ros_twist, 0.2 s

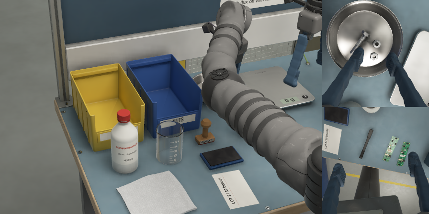R 327 -94 271, 0 0 -100, 2 -100 0, 124. L 637 -172 62, 18 -18 -97, -21 -97 14, 46. Camera -241 926 925, 60 -57 -57, -68 -73 2

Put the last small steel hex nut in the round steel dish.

right_twist: {linear: {x: 0.000, y: 0.000, z: 0.000}, angular: {x: 0.00, y: 0.00, z: 0.00}}
right_gripper: {position: 0.124}
left_twist: {linear: {x: -0.077, y: 0.053, z: 0.169}, angular: {x: 0.03, y: 0.01, z: 0.00}}
left_gripper: {position: 0.069}
